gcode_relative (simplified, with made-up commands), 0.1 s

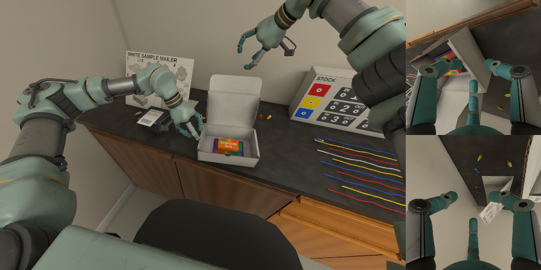R 720 -24 314, 42 45 -79, -67 74 7, 62, tips 0 -39 146, 33 19 147, -34 19 146. L 479 134 91, 2 -42 -91, -6 90 -42, 44, tips 0 30 147, 26 -15 146, -26 -15 146. Base. Head 13 46. Camera 106 21 486, 68 15 -72, 22 -98 0

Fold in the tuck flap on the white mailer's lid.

T1 G91 G1 X0.1 Y-0.5 Z-0.1 A0.0 B0.0 C0.0 S61.9
T2 G91 G1 X0.1 Y-0.4 Z0.0
